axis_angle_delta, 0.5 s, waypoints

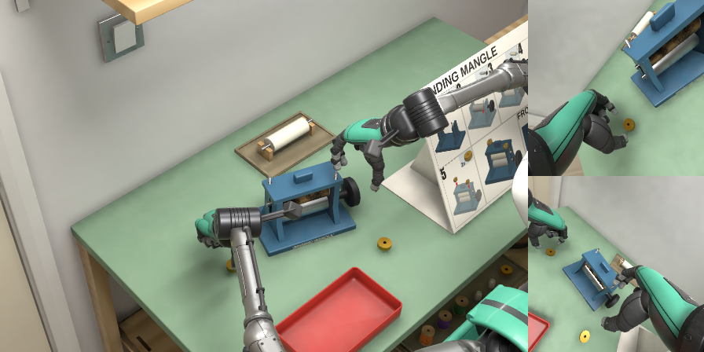R 507 47 997, 0 0 -100, 100 3 0, 66, tips 15 6 125, 24 87 126, 6 87 125, -10 40 66, -22 39 60. L 602 273 872, 0 0 -100, -92 39 0, 27, tips 15 -18 124, 15 -76 126, 7 -44 74, -10 -41 66, -22 -39 59. Base. Camera -108 850 1967, 52 -49 -70, -68 -74 1

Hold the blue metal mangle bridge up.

right position: 5.2 2.4 0.7; rotation: 0.01 0.00 -1.00 13.4; gripper: 5.1; thumb: 0.0 0.6 0.0; index: 0.0 -0.9 0.0; middle: 0.0 -1.0 0.0; ring: 0.0 0.0 0.0; little: 0.1 0.0 -0.1
left position: 0.8 2.2 1.2; gripper: 2.7; thumb: 0.0 0.0 0.0; index: 0.0 0.0 0.0; middle: 0.0 0.0 -0.1; ring: 0.0 0.0 0.0; little: 0.0 0.0 0.0
base: 0.0 0.0 0.0
